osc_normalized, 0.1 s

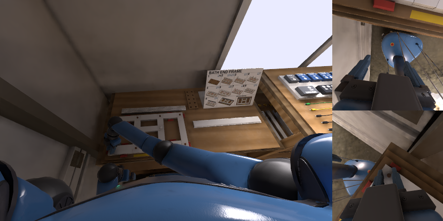R 335 327 867, -38 37 -85, 70 71 0, 26. L 174 220 864, 0 0 -100, 0 -100 0, 94. Base. Head -4 56. Camera 101 -5 1621, 56 -4 -83, -7 -100 0

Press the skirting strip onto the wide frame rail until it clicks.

[-0.001, -0.012, 0.036, 0.000, 0.000, 0.000, 0.45, 0.000, 0.000, 0.000, 0.000, 0.000, 0.000, -1.00, 0.000, 0.000, 0.000, 0.000, 0.000]
